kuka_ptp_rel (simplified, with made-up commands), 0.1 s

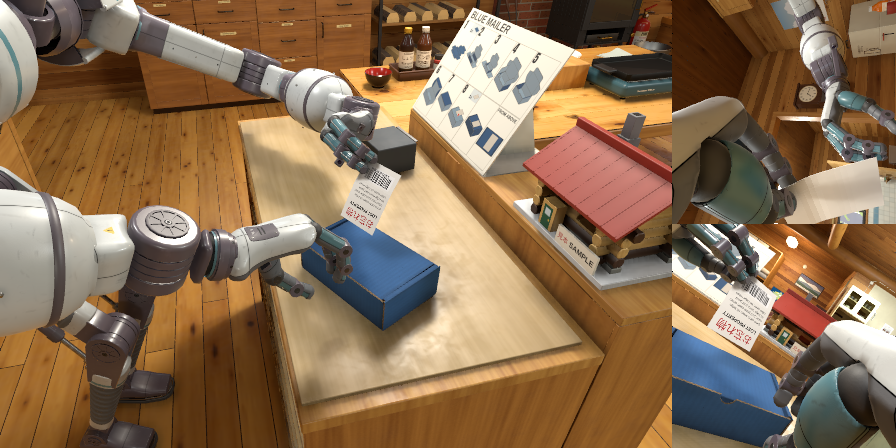R joints 32 93 -24 126 2 -13 82, 643 -362 900, 45 20 -87, 79 35 49, 31, tips 22 31 153, 30 82 154, 6 83 154. L joints 87 31 -69 94 -10 38 24, 724 -167 991, 44 -88 -15, 67 44 -60, 0, tips 21 -53 152, 30 -69 154, 6 -69 154. Torso joints 386. Base. Camera 675 -920 1388, -1 82 -57, 100 0 -1

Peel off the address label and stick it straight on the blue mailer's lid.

R: PTP_REL {A1 0.09, A2 0.01, A3 -0.14, A4 0.01, A5 -0.18, A6 0.00, A7 0.16}
R: GRIP(30.6)
L: PTP_REL {A1 -0.58, A2 -1.56, A3 -0.04, A4 -0.66, A5 -0.77, A6 -0.36, A7 -1.33}
